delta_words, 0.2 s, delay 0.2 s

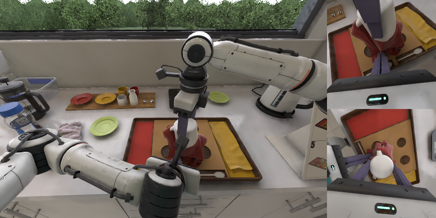R 77 332 293, 2 100 -1, 46 0 89, 77. L 49 428 235, 20 75 63, 95 -1 -30, 2. Base. Head -3 39. Camera 466, 0 63 78, 100 0 0

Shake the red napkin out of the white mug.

R right 3 up 19 away 11 tipleft 1 close 10 L left 5 down 19 near 9 tipnear 4 tipleft 2 close 2 B500500500
